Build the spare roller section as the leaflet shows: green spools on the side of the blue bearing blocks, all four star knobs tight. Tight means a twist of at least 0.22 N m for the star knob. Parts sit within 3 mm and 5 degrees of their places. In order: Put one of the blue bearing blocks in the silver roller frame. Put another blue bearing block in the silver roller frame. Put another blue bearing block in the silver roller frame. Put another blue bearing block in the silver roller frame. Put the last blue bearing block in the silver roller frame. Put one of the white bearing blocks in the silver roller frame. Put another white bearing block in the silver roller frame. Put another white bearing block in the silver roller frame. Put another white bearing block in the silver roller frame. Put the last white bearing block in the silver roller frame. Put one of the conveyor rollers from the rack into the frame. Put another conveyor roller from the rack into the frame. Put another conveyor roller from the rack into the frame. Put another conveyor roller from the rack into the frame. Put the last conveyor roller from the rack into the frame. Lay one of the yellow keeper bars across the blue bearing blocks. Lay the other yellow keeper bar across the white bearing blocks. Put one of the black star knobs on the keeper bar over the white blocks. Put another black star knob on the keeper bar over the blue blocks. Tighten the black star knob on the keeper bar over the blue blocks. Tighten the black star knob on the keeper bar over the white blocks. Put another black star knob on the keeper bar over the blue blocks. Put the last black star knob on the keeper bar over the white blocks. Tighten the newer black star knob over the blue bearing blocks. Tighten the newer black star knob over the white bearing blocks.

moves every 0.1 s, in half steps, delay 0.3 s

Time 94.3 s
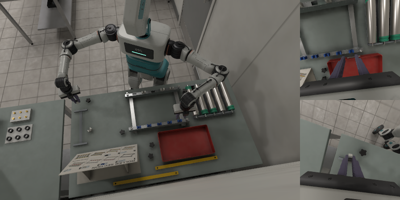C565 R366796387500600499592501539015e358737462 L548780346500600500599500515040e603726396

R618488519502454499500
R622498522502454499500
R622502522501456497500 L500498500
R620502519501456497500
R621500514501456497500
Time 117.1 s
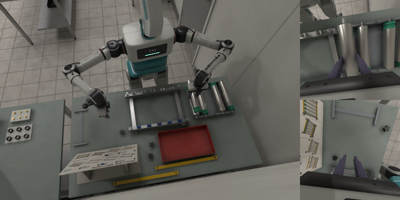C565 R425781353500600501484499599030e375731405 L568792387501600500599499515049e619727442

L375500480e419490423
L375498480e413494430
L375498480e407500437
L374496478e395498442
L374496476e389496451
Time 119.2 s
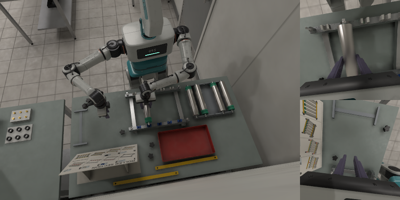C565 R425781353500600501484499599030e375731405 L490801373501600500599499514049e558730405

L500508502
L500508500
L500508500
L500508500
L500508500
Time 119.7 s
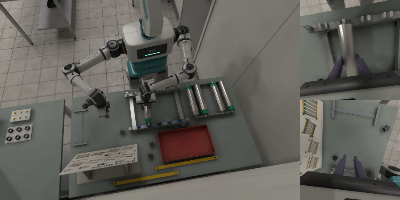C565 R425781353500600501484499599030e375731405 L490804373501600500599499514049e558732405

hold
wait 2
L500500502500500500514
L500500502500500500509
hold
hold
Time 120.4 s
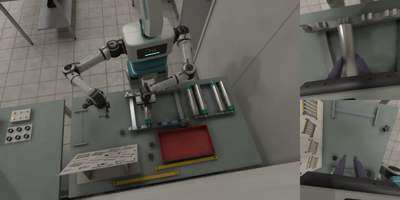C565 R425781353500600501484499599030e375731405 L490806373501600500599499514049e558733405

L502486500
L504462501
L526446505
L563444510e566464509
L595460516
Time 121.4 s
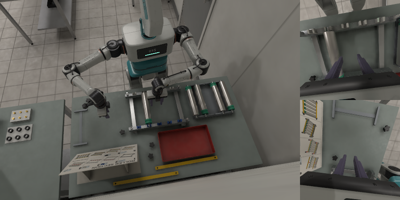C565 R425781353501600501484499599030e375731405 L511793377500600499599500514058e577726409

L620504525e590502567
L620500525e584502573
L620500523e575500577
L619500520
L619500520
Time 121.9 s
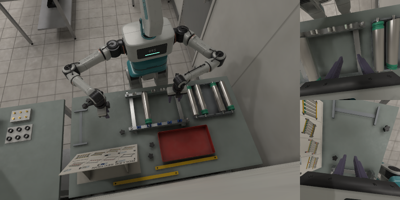C565 R425781353501600501484499599030e375731405 L547794384500600499599500514058e609727429

L621500519
L619502518
L615504519
L594514518e522502557
L559530511
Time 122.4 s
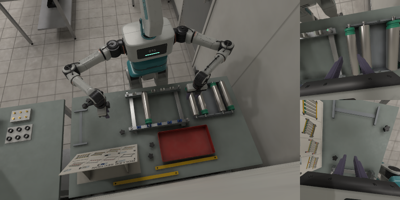C565 R425781353501600501484499599030e375731405 L577794389500600500599500514058e622728447

L528530503
L510518501
hold
hold
hold
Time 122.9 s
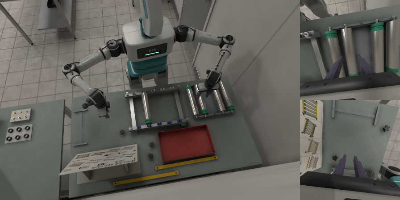C565 R425781353500600501484499599030e374730405 L595800393500600500599500514058e628730460

hold
hold
L499498498
hold
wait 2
L500518500
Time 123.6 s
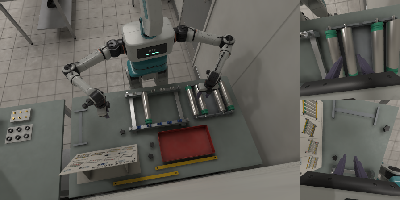C565 R425781353500600501484499599030e374730405 L595800392501600500599499514058e628730460

L500536500
L500544500
L500542500
L502540500
L502536500
L500522500
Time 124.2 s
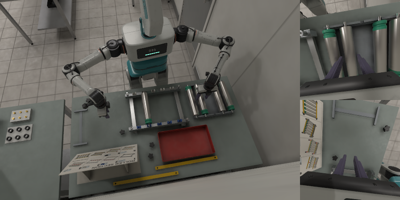C565 R425781353500600501484499599030e375730405 L595807392501600500599499514058e627733460

hold
L500500500
L500500500500500500460
L500500500500500500460
L500500500500500500460
L500500500500500500460
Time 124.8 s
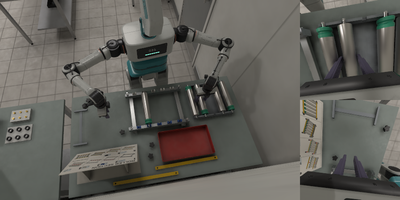C565 R425781353500600501484499599030e374730405 L595813392501600500599499514058e627735459

L500500500500500500490
L500500500500500500490
L500500500500500500490
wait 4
L500474500
L498444500
Re500502500 L485412496e499468496
Re500504500 L462398494e494462482
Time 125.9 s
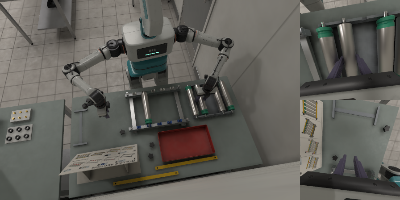C565 R425781353500600501484499599030e374730405 L595812393501600500599499514049e627735460

L427418487e484472457
L399452482e473482435
L385478481500500500500e462486422
Re497494503 L382490478e453488418
L380496477e445494416
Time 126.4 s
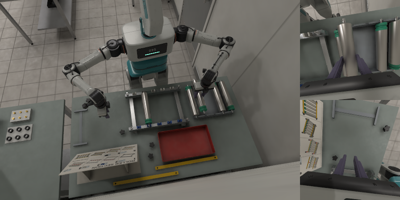C565 R425781353500600501484499599030e375731405 L583793391501600500599499515049e626728455

L380498477e439496418
L382500478e431494422
L382502478e424494427
L382498476e417496431
L382496476e411494438
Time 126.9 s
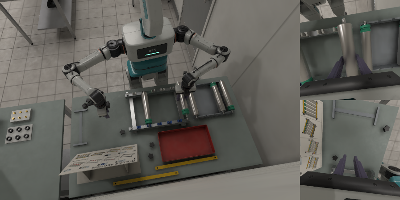C565 R425781353500600501484499599030e375730405 L548791384501600500599499515049e608725428

L386496479
L393498481
L415510484
L441524489
L469534494
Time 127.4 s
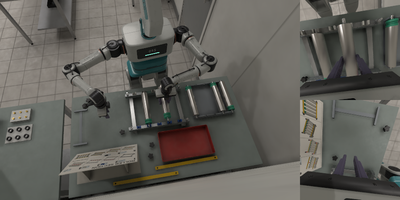C565 R425781352500600501484499599030e375731405 L517792377501600500599499515049e583725411

L488536499
L498522500
hold
hold
hold
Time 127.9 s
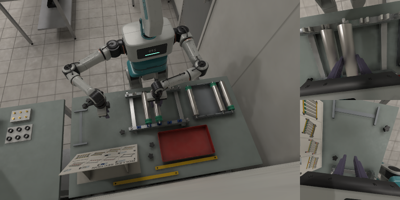C565 R425781352500600501484499599030e375731405 L508800376501600500599499515049e576729408

hold
L502496500
hold
hold
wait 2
L500500500
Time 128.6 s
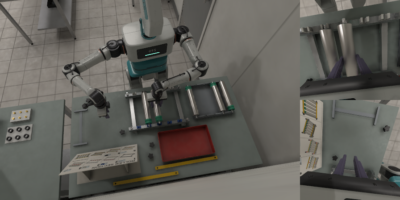C565 R425781353500600501484499599030e375731405 L508800376501600500599499515049e576730408

L500504500
L500508500
L500508500
L500508502
L500508502e498498500
L500508500e500496500
L500506500
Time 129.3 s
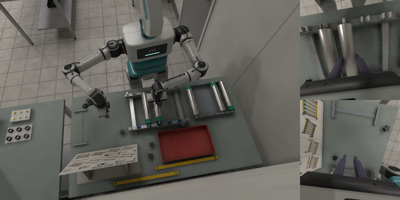C565 R425781353500600501484499599030e375731405 L508802376501600500599499515049e576731408

L500508500
L500506500
hold
hold
hold
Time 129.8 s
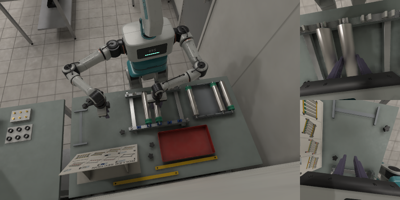C565 R425781353500600501484499599030e375730405 L508806376501600500599499515049e576732408

L500500500500500500514
L500500500500500500509
hold
hold
hold
hold
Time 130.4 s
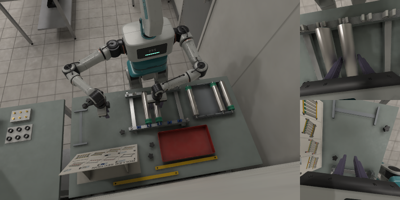C565 R425781353500600501484499599030e375730405 L508806375501600500599500515058e576732408

L501486502
L501460502
L525444506
L569446514
L603464518
L616486522e597490550
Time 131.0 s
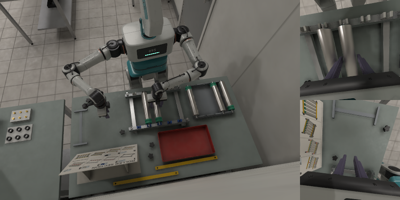C565 R425781353500600501484499599030e374730405 L509800376500600500599500514058e578728409

L622500525e596494560
L623506528
L625506528
L625504526
L626502524e571502586
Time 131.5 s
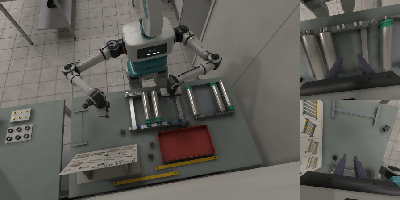C565 R425781353501600501484499599030e374731405 L538794382500600499599500515058e604726424

L622500525e559496585
L598510521
L562530514
L530532506
L510518502
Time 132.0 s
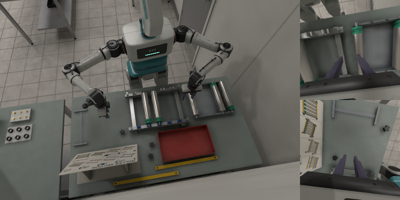C565 R425781353501600501484499599030e374730405 L571795389500600499599500515058e622728447

hold
L500500500
hold
hold
hold
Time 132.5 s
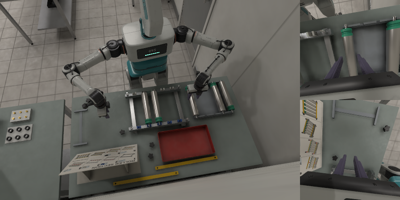C565 R425781353500600501484499599030e375730405 L577800391500600500599500515058e624730450

L499500498
hold
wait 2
L502518500
L504536499
L504544499
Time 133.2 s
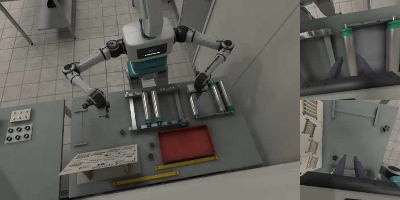C565 R425781353500600501484499599030e375730405 L577800390501600500599499515058e623730449

L500542498
L498542500
L500538498
L500522498
hold
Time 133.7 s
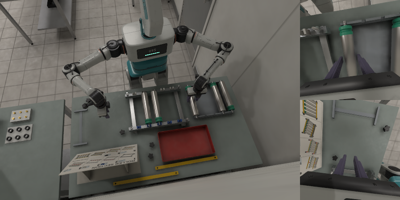C565 R425781353500600501484499599030e375730405 L577810390501600500599499515058e623733449

hold
L500500500500500500460
L500500500500500500460
L500500500500500500460
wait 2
L498500500500500500490
L500500500500500500490
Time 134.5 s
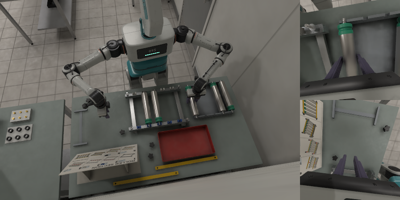C565 R425781353500600501484499599030e375730405 L578814390501600500599499515051e623735449

L500500500500500500490
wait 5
L500472500
L499442498500496500500
Re502500500 L489416493498476500500e499462496
L476408496500454500500
L463422492500432500500
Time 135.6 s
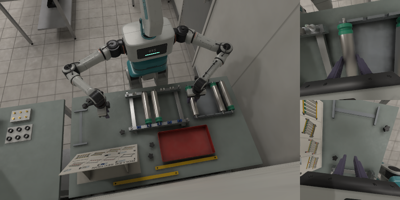C565 R425781352500600501484499599030e375731405 L578810390501600500599499515049e623734449

L453450492500418500500
L447474490500410500500
L447488490500408500500e473486460
L446494486500408500500e471486460
L446496486500408500500e471490461
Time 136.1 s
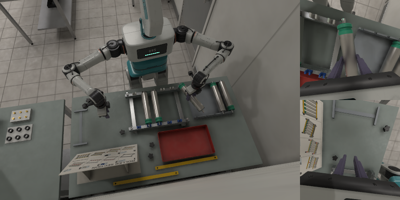C565 R425781353500600501484499599030e375731405 L569792388501600500574499567049e619727442

L445498488500410500500e472496464
L445496488500410502500e470494465
L445496490500408502500e469490467
L447496490500408500500e465488466
L447494490500408500500
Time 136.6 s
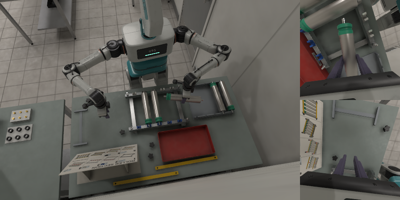C565 R425781352500600501484499599030e375731405 L556792385501600501505499600049e613725433

L445494490500408500500
L445496488500410500500
L445498488500410500500
L451502489500410502500e465492476
L457506491498414501500e466494479
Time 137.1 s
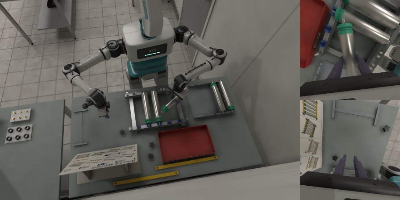C565 R425781353500600501484499599030e375731405 L539791382500600501420499560049e600722422

L467512493498434500500e472500482
L477520494500458500500e479508486
L486532497500480502500e488516491
L492536498500494502500e493518494
L496522499e497512497
